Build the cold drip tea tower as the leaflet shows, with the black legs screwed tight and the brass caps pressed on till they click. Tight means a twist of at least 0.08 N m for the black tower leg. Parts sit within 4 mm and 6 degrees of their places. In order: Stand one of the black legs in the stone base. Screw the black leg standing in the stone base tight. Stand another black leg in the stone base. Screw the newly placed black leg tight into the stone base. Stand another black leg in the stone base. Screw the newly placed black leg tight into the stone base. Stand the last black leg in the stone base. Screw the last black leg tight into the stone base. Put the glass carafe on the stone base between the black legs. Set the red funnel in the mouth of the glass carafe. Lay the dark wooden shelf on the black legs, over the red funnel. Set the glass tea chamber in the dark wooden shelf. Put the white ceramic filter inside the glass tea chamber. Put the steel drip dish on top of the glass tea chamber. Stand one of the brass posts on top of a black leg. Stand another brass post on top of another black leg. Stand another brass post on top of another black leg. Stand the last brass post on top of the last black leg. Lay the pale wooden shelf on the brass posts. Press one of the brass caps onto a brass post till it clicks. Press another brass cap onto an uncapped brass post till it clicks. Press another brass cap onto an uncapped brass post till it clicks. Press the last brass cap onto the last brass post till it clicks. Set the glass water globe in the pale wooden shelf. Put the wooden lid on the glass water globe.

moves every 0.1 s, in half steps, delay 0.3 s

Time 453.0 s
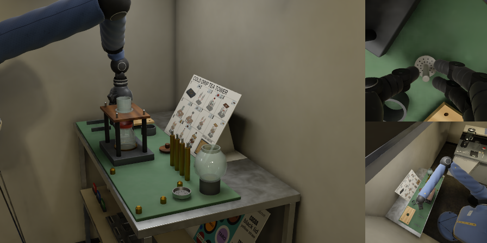C518 R436644679500600501414500552021t500478677i515521678m485521678e445509581

Rt500504500i500496500m500495500
Rt500505500i500495500m500494500
Rt500505500i500495500
Rt500505500i500495500m500494500
Rt500505500i500495500m500494500
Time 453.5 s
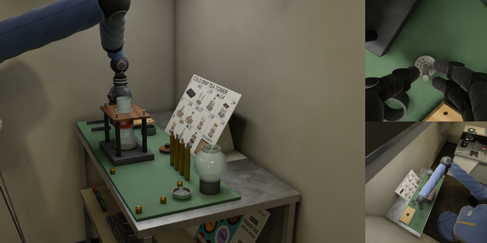C518 R436643679500600501414500552015t500481677i515518678m485518678e445509581

Rt500505500i500495500m500494500
Rt500499500i500494500m500499500
Rt500499500i500494500m500499499
Rt500503499i500499499m500496498
Rt500507498i500499499m500494498
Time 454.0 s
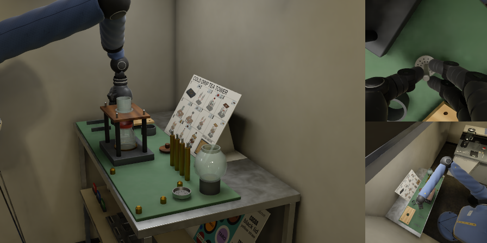C518 R436643679500600501414500552004t500485677i515511678m485513679e445509581

Ri500500499
hold
hold
Rt500504499
hold
